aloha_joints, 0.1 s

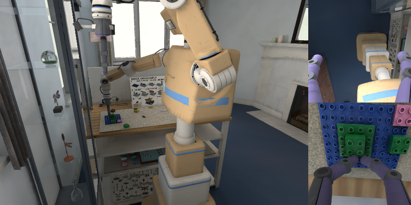R joints 74 38 -114 28 -61 22 -5, 430 -529 53, 0 0 -100, -6 100 0, 3, tips 0 -10 146, 0 9 147. L joints 155 -5 -145 66 -80 78 -136, 397 182 546, 4 0 -100, 0 -100 0, 126, tips 0 75 146, 0 -74 147. Torso joints 581. Base. Camera 375 804 641, -22 -91 -35, -97 23 -1
[2.711, -0.082, -2.532, 1.159, -1.397, 1.359, -2.382, 1.00, 0.000, 0.075, 0.146, 0.000, -0.074, 0.147, 1.297, 0.656, -1.985, 0.494, -1.063, 0.384, -0.079, 0.02, 0.000, -0.010, 0.146, 0.000, 0.009, 0.147, 0.581, 0.000, 0.000, 0.000]

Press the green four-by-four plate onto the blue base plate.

[2.711, -0.082, -2.532, 1.159, -1.397, 1.359, -2.382, 1.00, 0.000, 0.075, 0.146, 0.000, -0.074, 0.147, 1.297, 0.655, -1.987, 0.492, -1.063, 0.385, -0.079, 0.03, 0.000, -0.010, 0.146, 0.000, 0.010, 0.146, 0.581, 0.000, 0.000, 0.000]
